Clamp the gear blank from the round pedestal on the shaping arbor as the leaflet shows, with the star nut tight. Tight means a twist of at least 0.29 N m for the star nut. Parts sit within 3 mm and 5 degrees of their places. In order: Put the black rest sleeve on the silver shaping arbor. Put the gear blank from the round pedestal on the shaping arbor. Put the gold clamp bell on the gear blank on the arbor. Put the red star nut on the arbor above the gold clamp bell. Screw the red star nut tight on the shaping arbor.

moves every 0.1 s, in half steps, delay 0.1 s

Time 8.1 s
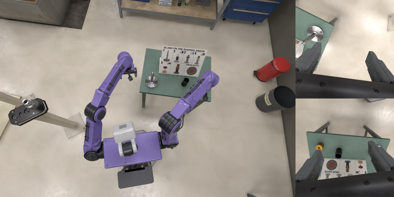C572 R589738342500600500401500486094e530680282 L472743373500600500401500486094e433700300

hold
B505500497
B518500488
B534499478
R501504512 B542499473
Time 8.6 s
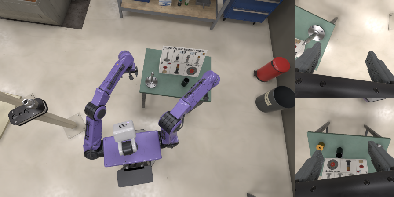C572 R591737343500600501401500489094e531680287 L475741378500600501401500489094e434700308

B539499476
B527500484
R500496490
hold
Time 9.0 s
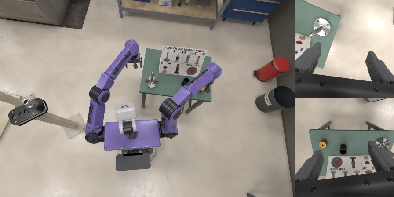C572 R596739355500600499400500494094e532680296 L481744396500600499400500494094e436700323

hold
hold
hold
hold
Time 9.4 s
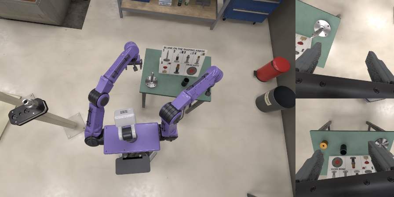C572 R595737350500600501400500494094e532680296 L481742391500600501400500494094e436700322

hold
hold
hold
R503516500497512500500
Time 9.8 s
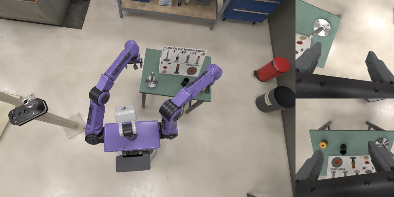C572 R595737351500600500400500494094e532680296 L481742392500600500400500494094e436700322

R509538518490526500500 L500502503
R512568533484544502500
R517584540478560504500
R517598540475572506500
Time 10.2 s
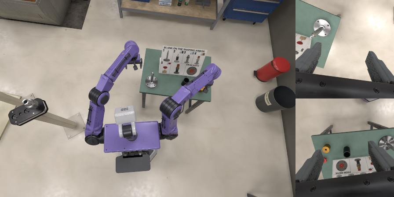C572 R597746355498600493401499513094e534682304 L480743393500600500400500494094e436700322

R518602539472578509500
R518604541471582511500e561556604
R518606544473582515500e573562596
R517604547473584517500e584566584
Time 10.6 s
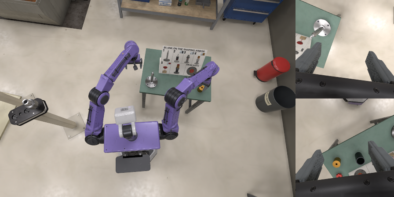C572 R599762361487597480416499554094e543690320 L481743392500600500400500494094e436700322

R514604547475584521500e595568569
R514600547479584525500e603572556
R516600548483584527500
R517598550485582531500
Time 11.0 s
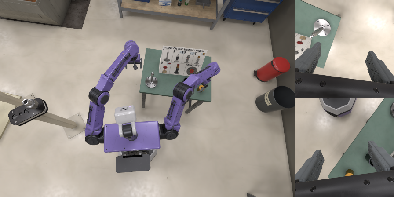C572 R602778369465591479449500586094e559701331 L481743392500600500400500494094e436700322

R517598554489582533500
R517596557493582535500
R519596560497584537500
R521594562500584537500
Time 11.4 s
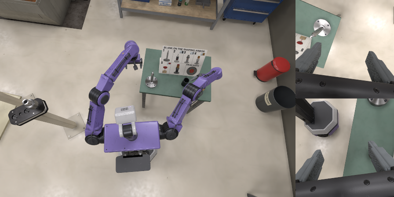C572 R605794378443582494491500600094e576714333 L481743392500600500400500494094e436700322

R522594563506582538500e578584492
R523592565510582537500e567580490
R523592568514582537500e559578489
R524590569518580534500e549572486
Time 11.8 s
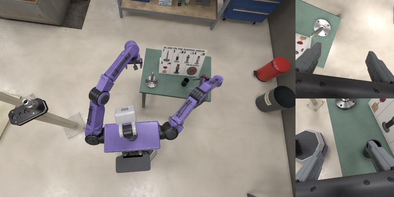C572 R608809388431568525534500594094e588728331 L481743392500600500400500494094e436700322

R521586566519576533500e541568485
R519574560521568529500e529556486
R513562552519560523500
R505546541517546517500
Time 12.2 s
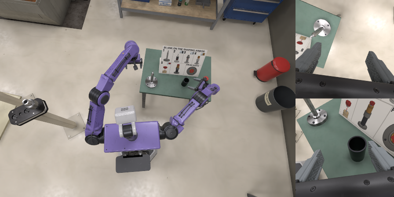C572 R611821397436553556567501575094e593738329 L481743392500600500400500494094e436700322

R498534531515534511500
hold
hold
hold
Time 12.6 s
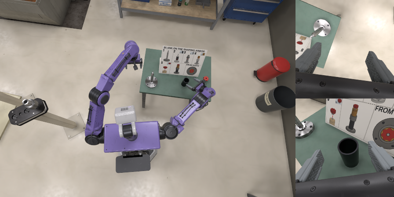C572 R611826401443546568577500564094e595741329 L481743392500600500400500494094e436700322

R498500501500502500500
hold
hold
R494512512500500500490
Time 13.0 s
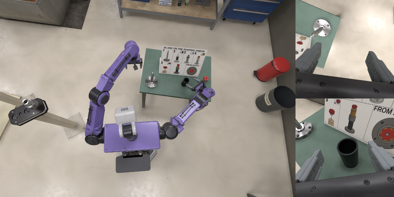C572 R611826401444546569577500563094e595740329 L481743392500600500400500494094e436700322

R489524523
R480542537
R472556543
R466564545
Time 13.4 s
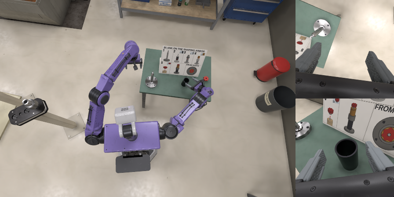C572 R608831406443546568577500564084e593746331 L481743392500600500400500494094e436700322

R465564543
R468558538
R472550533
R478538524
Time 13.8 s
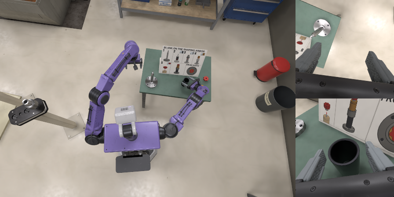C572 R603840412443546568577500564084e590757334 L481743392500600500400500494094e436700322

R484528519
hold
R494508505
hold
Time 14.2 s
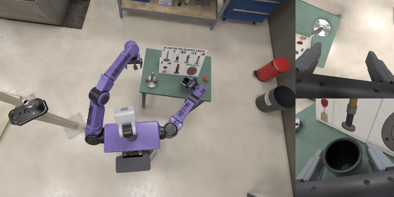C572 R601844415443546569577500564084e588761334 L481743392500600500400500494094e436700322

hold
R500500500
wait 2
R500500500500500500460
R500500500500500500460
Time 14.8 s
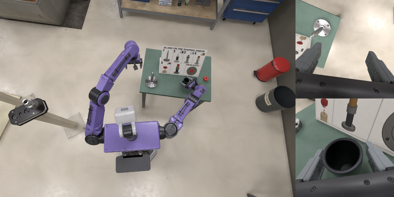C572 R601844415443546569577500564083e588762334 L481743392500600500400500494094e436700322

R500500500500500500460
R500500500500500500490
R500496500500500500490
R500482500500500500490
R497460500e502456509
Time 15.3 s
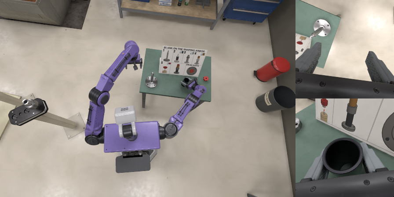C572 R601844415443546569577500564063e588761334 L481743392500600500400500494094e436700322

R481426504500494500500e496426515
R456398508500486500500
R425386513502480499500
R399388517502476499500
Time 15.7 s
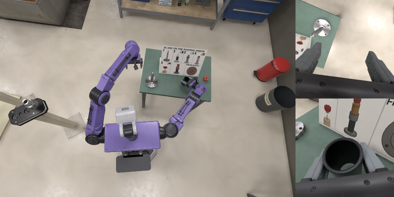C572 R598834415441546566575500566063e587748336 L481743392500600500400500494094e436701322

R380398519500474500500e455402520
R371406518500474500500e445410520
R367412515500476500500
R365412512500476500500
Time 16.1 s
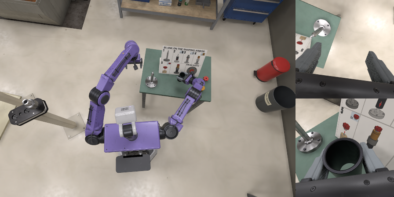C572 R580819418433546558566500575063e579733339 L481743393500600500400500494094e436701322

R364412508500476500500
R364412503501478502500e438424501
R366412499501478502500e436428497
R367412498502478499500e434430494
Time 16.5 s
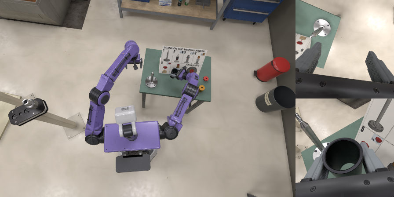C572 R559806420426546550556500583063e570721339 L481743392500600500400500494094e436700322

R368410495502478499500e436432487
R368410493500478500500e437436485
R369408487500478500500e439440481
R372410485500478500500e439444478
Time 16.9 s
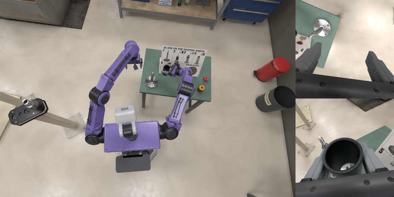C572 R538793420421546541546500589063e560710337 L481743393500600500400500494094e436700322

R380418482500480500500e443452477
R391428481500480500500e451462481
R414452481500482500500
R438474483501484502500
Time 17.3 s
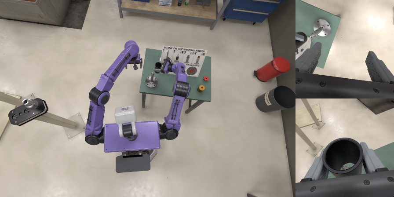C572 R520781417417546532536500593063e552703334 L480743392500600500400500494094e436700322

R465490489
R484496495501494502500
hold
hold
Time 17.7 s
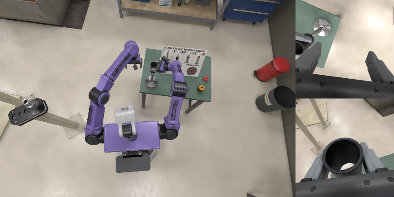C572 R514779416415545527531500595063e551703334 L481743393500600500400500494094e436700322

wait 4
R500496497
hold
hold
hold
R498514497499500498500
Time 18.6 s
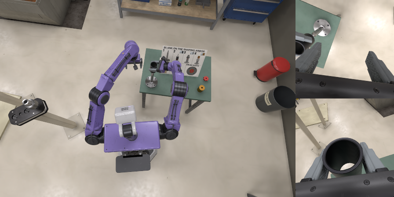C572 R513779416415545527530500595063e551703334 L481743392500600500400500494094e436700322

R498536497
R498574497e497538530
R500602497e500556540
R500624497e500572547
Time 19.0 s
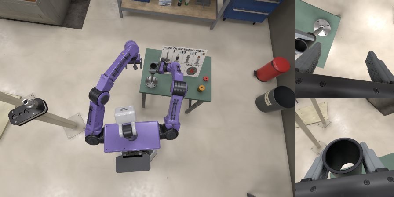C572 R513788416415546527530500595063e550708338 L481743392500600500400500494094e436700322

R500632497
R500634497
R500634497
R502634496e503598538
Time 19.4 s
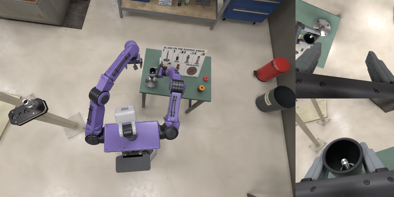C572 R513810416415546526530500595063e552722345 L481743393500600500400500494094e436701322

R502632496e500604534
R500618497e495596526
R500598497e499584518
R500574497
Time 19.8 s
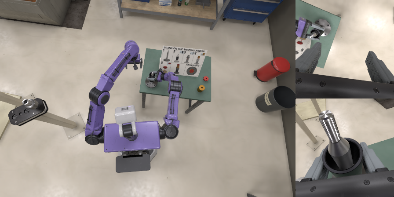C572 R513829416415546527530501595063e551738350 L481743393500600500400500494094e436700322

R500554497
R500538497
R500528497
R502520499
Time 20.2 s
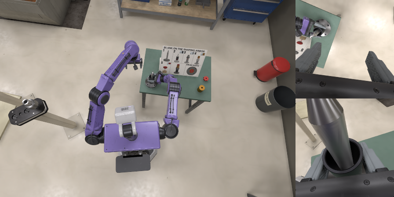C572 R513837416415546527530500595063e552745351 L481743392500600500400500494094e436700322

R500514497
hold
R499502498
hold
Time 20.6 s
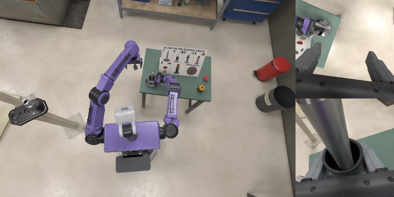C572 R513840415415546527530500595063e552747351 L481743393500600500400500494094e436700322

hold
hold
R499500498500500500531
hold
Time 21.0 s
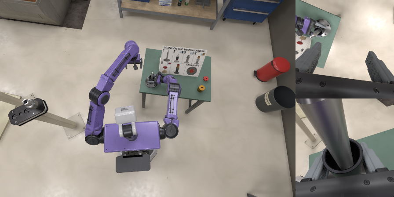C572 R513839416415546527530500595084e552747351 L481743392500600500400500494094e436700322

hold
hold
R503500500
R512494496
R526488491
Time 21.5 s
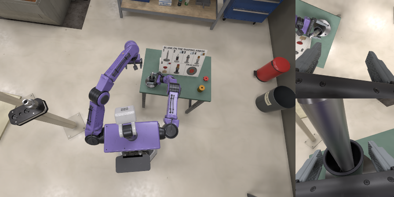C572 R513840415415546527530500595094e552747351 L481743392500600500400500494094e436700322

R545478484
R563470481
R578462478e535458487
R587458476500500500500
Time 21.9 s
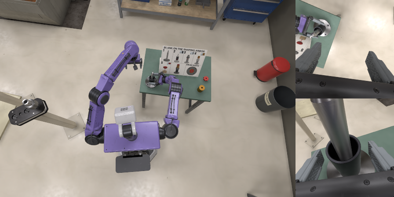C572 R520836413416546527531500595094e557742350 L480743392500600500400500494094e436700322

R599470477500504500500
R611484478500506500500
R609496479500508500500
R599500479500508500500e548502484
